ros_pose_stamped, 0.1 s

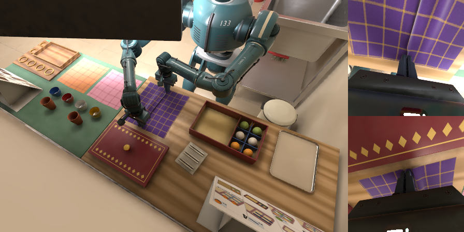R 584 -130 13, 0 0 -100, 3 -100 0, 3. L 325 -136 13, 2 1 -100, 2 -100 0, 2. Base. Camera 860 268 785, -44 -31 -85, -51 86 -5
right_pose: {position: {x: 0.5843, y: -0.1302, z: 0.0132}, orientation: {x: -1.000, y: -0.014, z: 0.002, w: 0.001}}
right_gripper: {position: 0.0026}
left_pose: {position: {x: 0.3252, y: -0.1363, z: 0.0133}, orientation: {x: -1.000, y: -0.011, z: -0.008, w: 0.003}}
left_gripper: {position: 0.0020}
base: {forward: 0.0000, left: 0.0000, turn_left: 0.000}

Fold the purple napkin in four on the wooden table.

right_pose: {position: {x: 0.5842, y: -0.1341, z: 0.0092}, orientation: {x: -1.000, y: -0.012, z: 0.005, w: -0.002}}
right_gripper: {position: 0.0057}
left_pose: {position: {x: 0.3246, y: -0.1382, z: 0.0103}, orientation: {x: -1.000, y: -0.011, z: -0.006, w: 0.003}}
left_gripper: {position: 0.0043}
